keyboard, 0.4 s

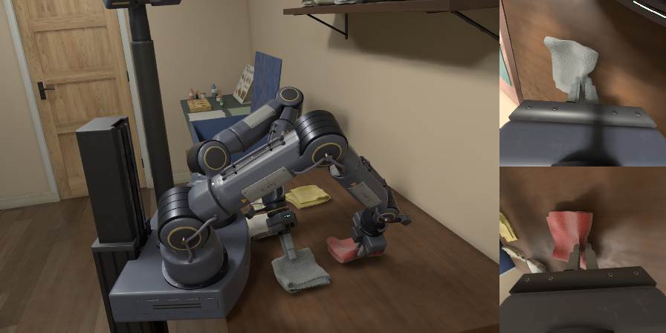R 262 666 1107, -11 85 52, 18 53 -83, 10. L 63 665 1100, 21 85 -48, -34 52 78, 9. Base. Camera 711, -3 33 94, 100 8 0

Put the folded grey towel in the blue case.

R> r20 w2 k5 l1 x3 L> d3 r22 i5 j2 x3
